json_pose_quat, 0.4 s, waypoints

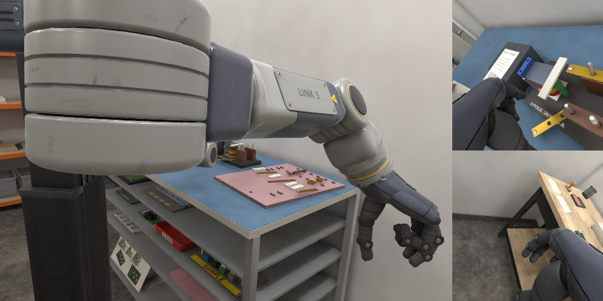R 492 -240 175, 1 0 -100, 100 0 1, 49, tips 15 14 125, 24 79 126, 6 78 125, -10 40 66, -21 40 60. L 217 753 76, 0 0 -100, 22 -98 0, 69, tips 15 12 123, 15 -102 125, 6 -43 74, -10 -40 65, -21 -39 59. Base. Camera 251 -658 428, -2 97 -25, 100 3 4
{"right": {"position": [0.492, -0.240, 0.175], "rotation": [0.003, 0.707, 0.707, 0.000], "gripper": 0.049, "thumb": [0.015, 0.014, 0.125], "index": [0.024, 0.079, 0.126], "middle": [0.006, 0.078, 0.125], "ring": [-0.010, 0.040, 0.066], "little": [-0.021, 0.040, 0.060]}, "left": {"position": [0.217, 0.753, 0.076], "rotation": [0.000, 0.994, 0.109, -0.001], "gripper": 0.069, "thumb": [0.015, 0.012, 0.123], "index": [0.015, -0.102, 0.125], "middle": [0.006, -0.043, 0.074], "ring": [-0.010, -0.040, 0.065], "little": [-0.021, -0.039, 0.059]}, "base": [0.000, 0.000, 0.000]}

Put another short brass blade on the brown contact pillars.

{"right": {"position": [0.493, -0.240, 0.175], "thumb": [0.015, 0.014, 0.124], "little": [-0.022, 0.040, 0.059]}, "left": {"position": [0.218, 0.754, 0.070], "gripper": 0.053, "thumb": [0.015, -0.002, 0.124], "index": [0.015, -0.090, 0.125], "ring": [-0.010, -0.040, 0.066]}}
